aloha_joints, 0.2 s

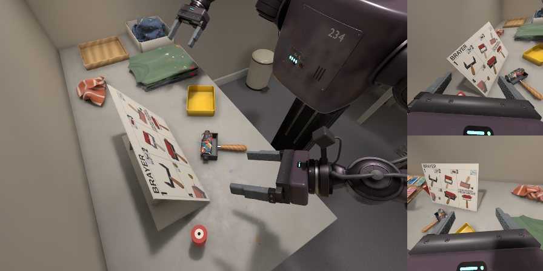R joints 113 145 -88 139 -63 23 -104, 326 -399 300, 75 33 -57, 35 -93 -7, 96. L joints -12 53 22 142 -58 -4 -129, 431 148 288, 60 -68 -43, -80 -49 -34, 110. Torso joints 722. Camera 604 258 669, -30 -50 -81, -87 49 1
[-0.216, 0.930, 0.381, 2.471, -1.013, -0.078, -2.252, 1.00, 1.973, 2.539, -1.544, 2.435, -1.095, 0.400, -1.809, 0.87, 0.722]

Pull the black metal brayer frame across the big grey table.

[-0.051, 1.032, 0.151, 2.416, -1.014, -0.074, -2.271, 0.75, 1.976, 2.493, -1.546, 2.420, -1.132, 0.425, -1.564, 0.57, 0.722]
